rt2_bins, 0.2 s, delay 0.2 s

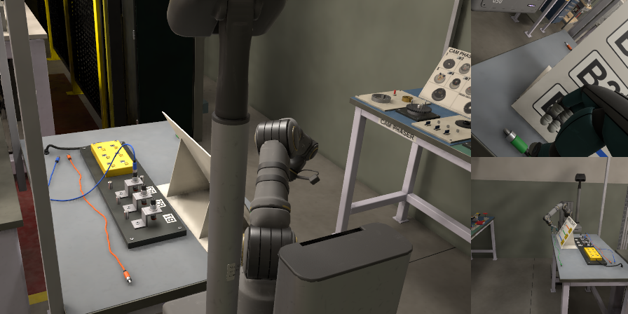R 418 -219 939, 0 0 -100, -3 100 0, 24, tips 12 21 104, 18 57 105, 3 58 105. Base. Camera -624 437 1702, 80 -41 -43, -44 -90 5

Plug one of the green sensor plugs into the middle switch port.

0 128 127 114 128 128 125 179 128 128 128 128 128 128 128 128 128 128 128 128
